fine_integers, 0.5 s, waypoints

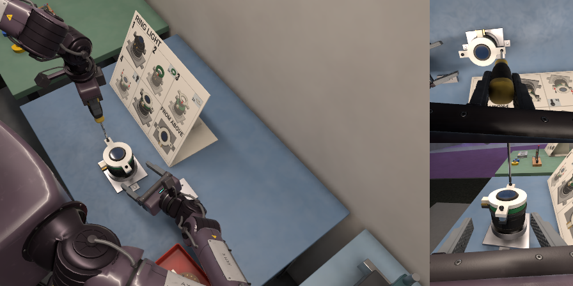R 322 -28 989, 1 98 -21, 100 -1 0, 84. L 349 130 1156, 0 0 -100, 41 91 0, 28. Base. Camera 73 -474 1937, 43 32 -85, 64 -77 4
32171,-2759,98934,-13692,-13563,-11051,8438,34854,12954,115617,6518,30724,-7,2837,0,0,0

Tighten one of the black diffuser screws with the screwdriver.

32195,-2775,98934,-13692,-13562,-11053,8438,34847,13010,115735,-10265,29704,-4,0,-4,-11,2
